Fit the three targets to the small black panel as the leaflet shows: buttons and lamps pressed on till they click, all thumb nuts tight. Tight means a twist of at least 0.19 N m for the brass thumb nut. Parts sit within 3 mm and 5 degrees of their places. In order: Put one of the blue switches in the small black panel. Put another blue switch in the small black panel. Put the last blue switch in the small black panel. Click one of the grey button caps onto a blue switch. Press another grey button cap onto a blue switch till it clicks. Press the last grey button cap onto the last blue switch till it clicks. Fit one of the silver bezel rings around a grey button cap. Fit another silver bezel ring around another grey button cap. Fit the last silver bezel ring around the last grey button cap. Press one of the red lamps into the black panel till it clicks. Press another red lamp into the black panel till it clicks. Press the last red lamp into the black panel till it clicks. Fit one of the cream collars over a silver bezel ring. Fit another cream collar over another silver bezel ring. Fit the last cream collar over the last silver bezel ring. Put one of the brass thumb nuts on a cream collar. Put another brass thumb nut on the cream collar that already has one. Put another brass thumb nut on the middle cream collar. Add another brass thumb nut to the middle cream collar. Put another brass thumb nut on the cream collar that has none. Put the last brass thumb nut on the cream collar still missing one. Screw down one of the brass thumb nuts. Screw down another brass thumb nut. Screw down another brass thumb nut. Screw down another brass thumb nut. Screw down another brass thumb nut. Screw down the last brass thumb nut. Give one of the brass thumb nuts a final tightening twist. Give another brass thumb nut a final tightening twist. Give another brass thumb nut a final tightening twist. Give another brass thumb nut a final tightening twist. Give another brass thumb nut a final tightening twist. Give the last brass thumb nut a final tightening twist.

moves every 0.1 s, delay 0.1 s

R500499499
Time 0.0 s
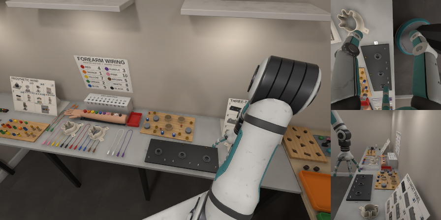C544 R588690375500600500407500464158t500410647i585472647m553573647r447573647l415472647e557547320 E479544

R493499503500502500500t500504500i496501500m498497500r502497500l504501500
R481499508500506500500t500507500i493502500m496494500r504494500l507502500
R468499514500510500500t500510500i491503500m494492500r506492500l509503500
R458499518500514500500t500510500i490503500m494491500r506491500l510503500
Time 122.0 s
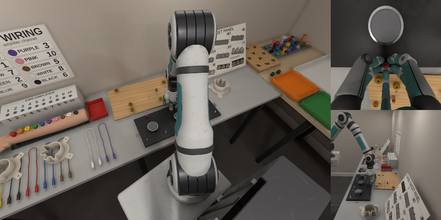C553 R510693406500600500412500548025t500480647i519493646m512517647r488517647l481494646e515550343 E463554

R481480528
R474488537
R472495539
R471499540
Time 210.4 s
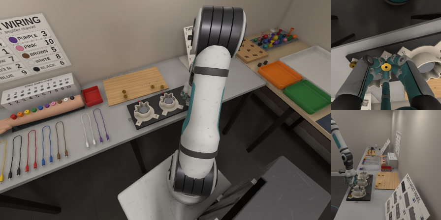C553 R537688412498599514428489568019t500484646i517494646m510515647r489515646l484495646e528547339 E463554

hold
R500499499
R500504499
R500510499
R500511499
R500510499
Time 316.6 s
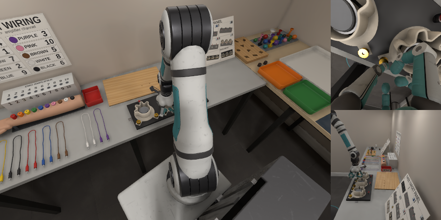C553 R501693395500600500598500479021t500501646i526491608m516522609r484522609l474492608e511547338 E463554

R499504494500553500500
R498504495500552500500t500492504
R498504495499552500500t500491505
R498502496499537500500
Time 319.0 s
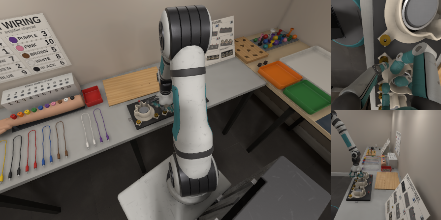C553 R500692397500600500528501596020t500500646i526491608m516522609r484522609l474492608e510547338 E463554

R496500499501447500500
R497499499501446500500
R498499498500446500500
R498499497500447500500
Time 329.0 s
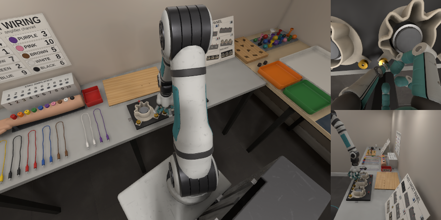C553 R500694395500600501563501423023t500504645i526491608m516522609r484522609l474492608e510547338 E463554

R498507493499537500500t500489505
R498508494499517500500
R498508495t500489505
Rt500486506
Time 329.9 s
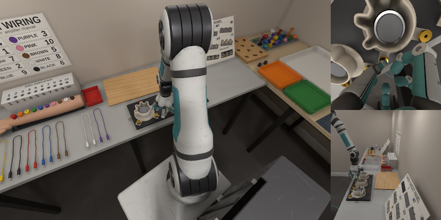C553 R501690393500600500546500411027t500490651i526491608m516522609r484522609l474492608e511544334 E463554

R511493505500457500500t500510496
R510497504500452500500t500510495
R508498503500451500500t500506497
R507498502500450500500
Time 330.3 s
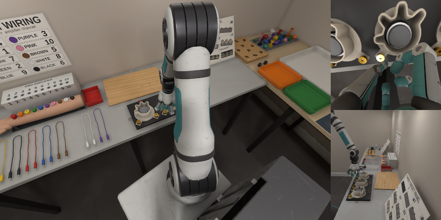C553 R504688395500600500590500457021t500498647i526491608m516522609r484522609l474492608e513544334 E463554

R507499502500450500500
R507499503500450500500
R507499503500451500500
R507499502500451500500
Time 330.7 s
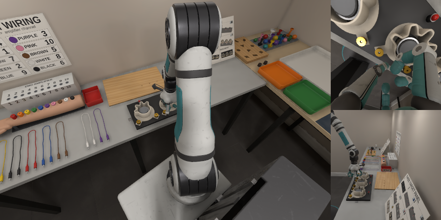C553 R507687397500600500596500529020t500500647i526491608m516522609r484522609l474492608e514544335 E463554

R507499502500450500500
R507499502500450500500
R507499502500450500500
R507499503500450500500
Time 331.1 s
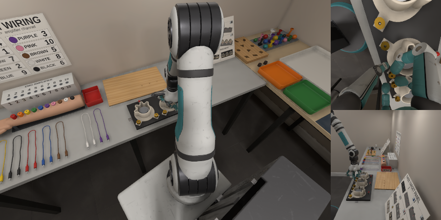C553 R510687398500600500551500586020t500500647i526491608m516522609r484522609l474492608e516544335 E463554

R507499503500451500500
R507500503500451500500
R507500503500450500500
R508499502500450500500
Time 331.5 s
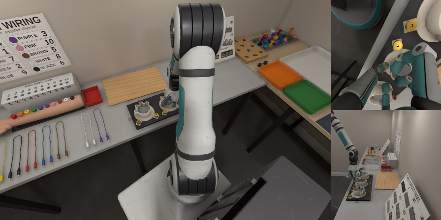C553 R513687400500600500470500595020t500500647i526491608m516522609r484522609l474492608e517545336 E463554

R508499502500450500500
R507500502500450500500
R506500502500451500500
R507499503500451500500
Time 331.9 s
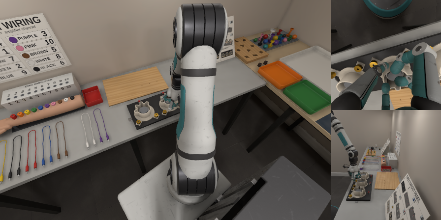C553 R516687401500600500418500557020t500500647i526491608m516522609r484522609l474492608e518546337 E463554

R507499503500450500500
R507500502500450500500
R507500502501450500500
R507500502501450500500
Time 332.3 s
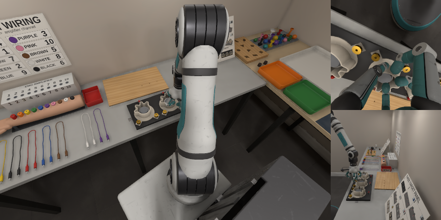C553 R519688402500600499401500487020t500500647i526491608m516522609r484522609l474492608e519546338 E463554

R507500502500451500500
R507500502500451500500
R506500503500452500500
R506500502500457500500
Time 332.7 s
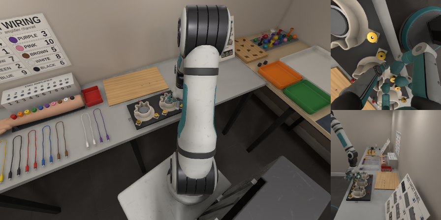C553 R521688404500600500436500423020t500500647i526491608m516522609r484522609l474492608e520547339 E463554

R505503501500468500500
R504508501501484500500
R503509501501495500500
R502505500
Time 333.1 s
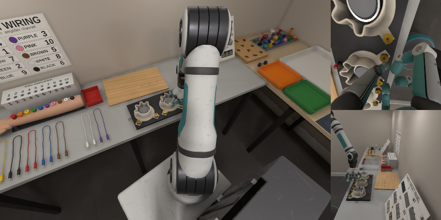C553 R523690405500600500469500405020t500500647i526491608m516522609r484522609l474492608e521549341 E463554

R501501499
hold
hold
hold
hold
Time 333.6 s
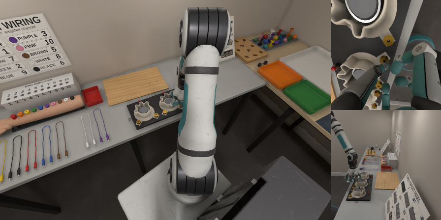C553 R524691405500600500470500405020t500500647i526491608m516522609r484522609l474492608e521549341 E463554

R499499498
hold
hold
hold
R501504499
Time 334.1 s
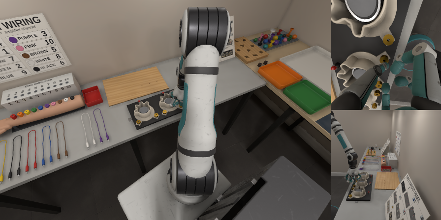C553 R523691405500600500469500405020t500500647i526491608m516522609r484522609l474492608e521549341 E463554

R501508500500503500500
R500506500500521500500
R498503500499540500500
R496503500499549500500t500497502
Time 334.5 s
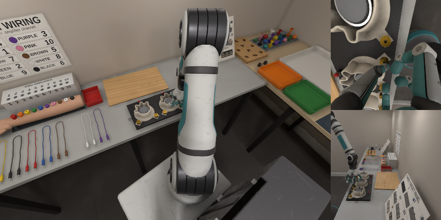C553 R523693405500600500443500418022t500503645i526491608m516522609r484522609l474492608e521550343 E463554

R496503501500552500500t500496502
R497503501500552500500
R498503502500552500500t500495502
R498503503500552500500
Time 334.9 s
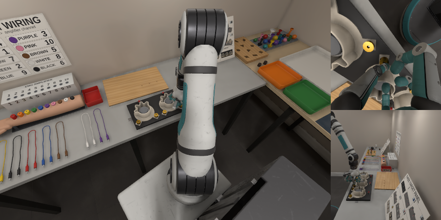C553 R522693406500600500402500481021t500502645i526491608m516522609r484522609l474492608e521550343 E463554

R499503503500553500500t500495503
R500503503500554500500t500496503
R501503503500554500500
R502503503500554500500t500495503
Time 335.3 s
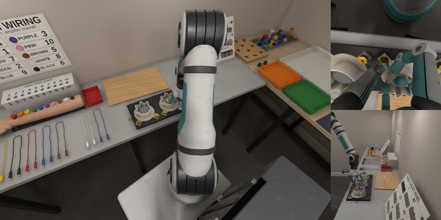C553 R522693408500600500417500556021t500502645i526491608m516522609r484522609l474492608e521551344 E463554

R503503503500554500500t500494503
R503503502500554500500
R504503501500554500500t500493503
R505504500500554500500
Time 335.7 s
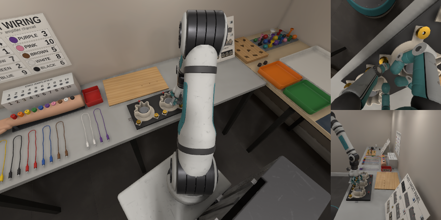C553 R524693409500600500483500599021t500501646i526491608m516522609r484522609l474492608e521551345 E463554

R505504499500554500500t500494504
R504503498500554500500t500495503
R504503497500555500500t500494504
R504504496500555500500
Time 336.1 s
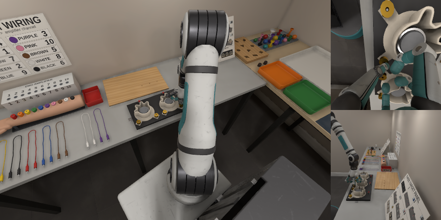C553 R525693409500600500559500581021t500501646i526491608m516522609r484522609l474492608e522551344 E463554

R503504496500554500500t500493504
R502504495500554500500
R502504495499554500500t500494503
R501504495499553500500t500491504
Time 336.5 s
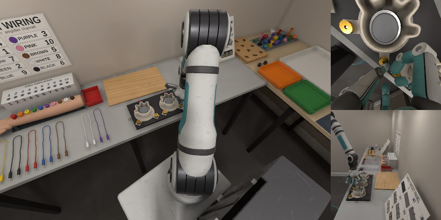C553 R526693407500600500599500514021t500502646i526491608m516522609r484522609l474492608e523551344 E463554

R500504494500553500500t500495502
R499504494500552500500t500494503
R498504495499552500500t500491504
R498504495499552500500
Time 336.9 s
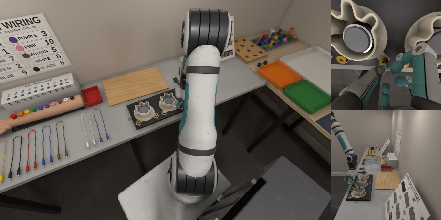C553 R526693406500600500580500440021t500502646i526491608m516522609r484522609l474492608e522550343 E463554

R497504495500552500500
R497503496500550500500t500490504
R497501497499534500500
R498498498
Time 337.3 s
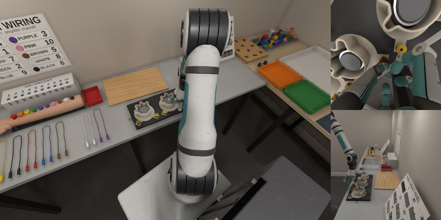C553 R525693405500600500526500404020t500499646i526491608m516522609r484522609l474492608e522550343 E463554

R500497500500486500500
R502498501501463500500t500493504
R503499501500452500500
R503500502500449500500
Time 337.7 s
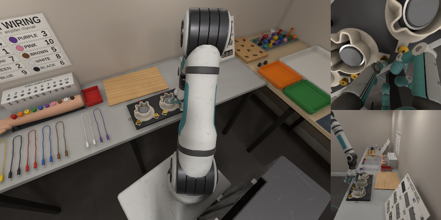C553 R525692405500600500564500423024t500493649i526491608m516522609r484522609l474492608e522549342 E463554

R502500503500448500500
R502501503500448500500t500499501
R501501503500449500500
R501501502500448501500t500501499
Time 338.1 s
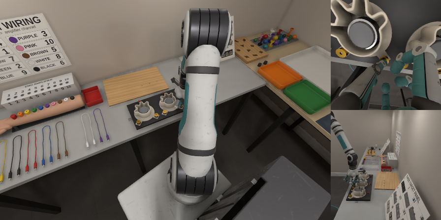C553 R526692407500600500599500490024t500494650i526491608m516522609r484522609l474492608e522550343 E463554

R500501502500447501500t500502499
R499501502500447500500t500503498
R498500502500446500500t500503499
R498500502500446500500t500504498
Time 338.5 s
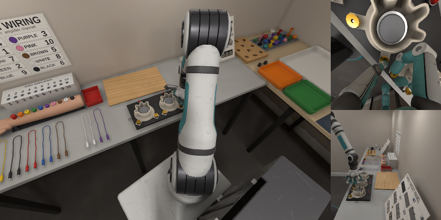C553 R526692408500600500577500564022t500497648i526491608m516522609r484522609l474492608e522551344 E463554

R497499502500447500500
R497499501500447500500
R497499500500446500500
R497499499501446500500
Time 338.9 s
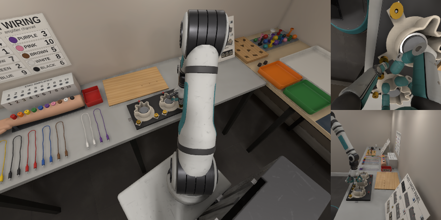C553 R524692409500600499507501600020t500499647i526491608m516522609r484522609l474492608e522551344 E463554

R497499498501447500500
R497499497500447500500
R497499497500446500500
R497499497500447500500
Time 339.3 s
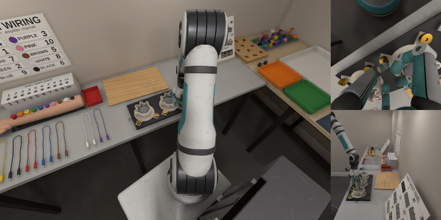C553 R523692408500600500433500574020t500500647i526491608m516522609r484522609l474492608e521551343 E463554

R498499497500462500500
R500499498500484500500
hold
R500500499500500500500
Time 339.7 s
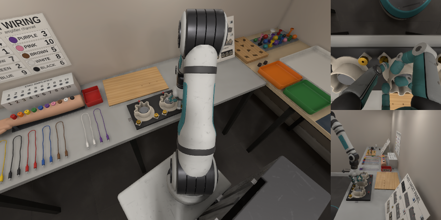C553 R522692407500600500412500548020t500500647i526491608m516522609r484522609l474492608e521550343 E463554

hold
R500499498500484500500
R500499497500463500500
R500499496500451500500
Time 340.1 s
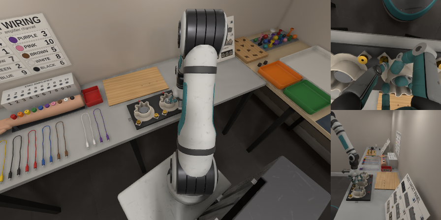C553 R522692407500600500403500524020t500500647i526491608m516522609r484522609l474492608e521550343 E463554

R500499495500448500500
R501499495500448500500
R502499496500449500500
R502499496500449501500
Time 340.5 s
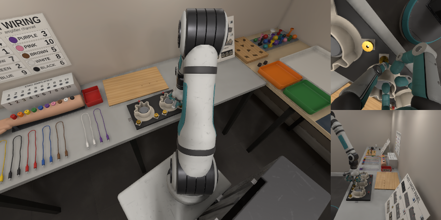C553 R522692406500600500414500449020t500500647i526491608m516522609r484522609l474492608e521550342 E463554

R503499497500449501500
R504499497500449500500
R503501498501462500500
R501504499501483500500
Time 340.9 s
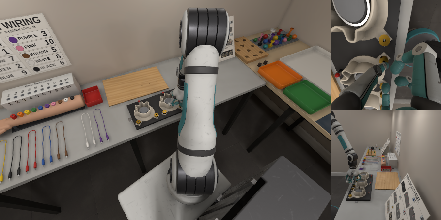C553 R523693405500600500466500406020t500500647i526491608m516522609r484522609l474492608e521549342 E463554

R500504499500509500500
R498504499499534500500
R497504499499548500500
R496503500500552500500
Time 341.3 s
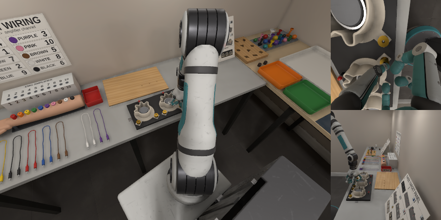C553 R523693406500600500434500425021t500502645i526491608m516522609r484522609l474492608e521550343 E463554

R497503501500553500500t500497502
R497504501499553500500
R498504502499552500500
R498504502500553500500t500496502
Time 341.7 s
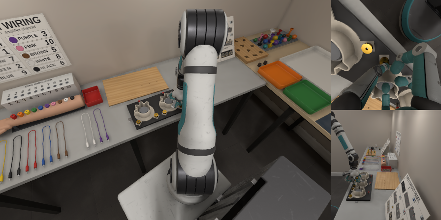C553 R522693407500600500400500491021t500502646i526491608m516522609r484522609l474492608e521551344 E463554

R499504503500554500500
R500504503500555500500
R501504503500555500500t500496502
R502504503500555500500t500495503
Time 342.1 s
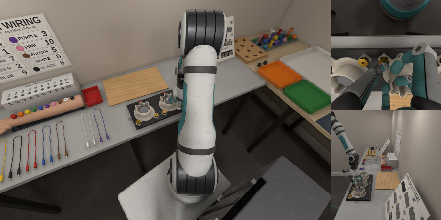C553 R523693408500600500424500565021t500501646i526491608m516522609r484522609l474492608e521551344 E463554

R503504502500555500500
R503504501500555500500
R504504500500555500500
R504504500500555500500
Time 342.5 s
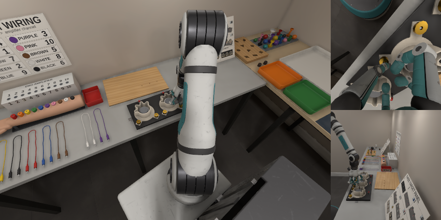C553 R524693409500600500495500600020t500501646i526491608m516522609r484522609l474492608e522551345 E463554

R504504499500555500500
R504505498500555500500t500495503
R504505497500555500500
R504505496500555500500
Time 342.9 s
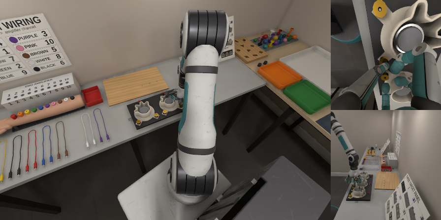C553 R525693408500600500575500566021t500501647i526491608m516522609r484522609l474492608e522551345 E463554

R503505495500555500500t500494503
R502505495500554500500
R501505495500554500500t500494502
R501505495499554500500
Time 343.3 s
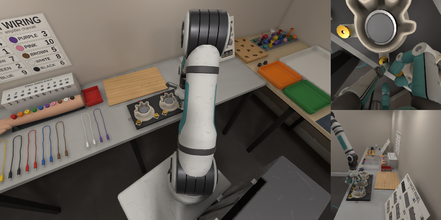C553 R526693407500600501600500503021t500501646i526491608m516522609r484522609l474492608e523551344 E463554

R500505494499553500500
R499504494500553500500
R498504494500553500500
R498504495499552500500
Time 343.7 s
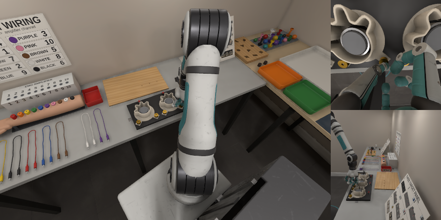C553 R525693406500600501566501425020t500501646i526491608m516522609r484522609l474492608e522550343 E463554

R497504496499552500500
R497502496499543500500
R498499497499523500500
R499498498500498500500
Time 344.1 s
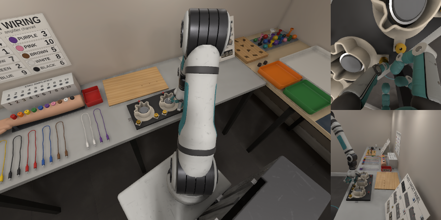C553 R525693405500600500525500403020t500499646i526491608m516522609r484522609l474492608e522550342 E463554

R501498500500472500500t500495503
R503499500500455500500
R503499501500449500500
R503500502500449500500t500499501
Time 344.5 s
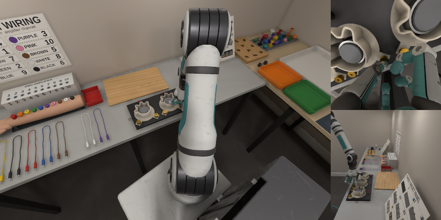C553 R525692405500600500573500431023t500496649i526491608m516522609r484522609l474492608e522550342 E463554

R502500503500449501500t500501500
R502500503500449501500
R501500503500448500500
R500500502500447500500t500501499
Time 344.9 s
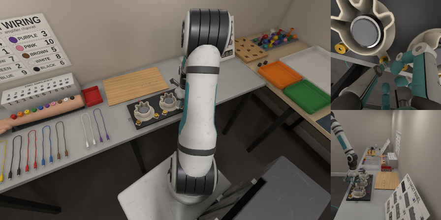C553 R526692407500600500599500511022t500497648i526491608m516522609r484522609l474492608e523550343 E463554

R499500502500447500500t500501499
R499500503500447500500
R498499502500451500500t500501499
R499499501500471501500t500501499
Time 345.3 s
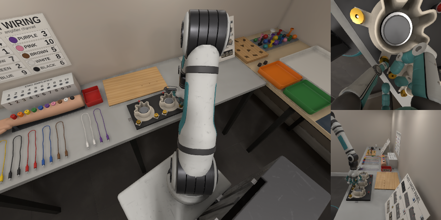C553 R525693408500600499571500571021t500499647i526491608m516522609r484522609l474492608e522551344 E463554

R500499500501490501500
Rt500501500
hold
R500499499500495500500
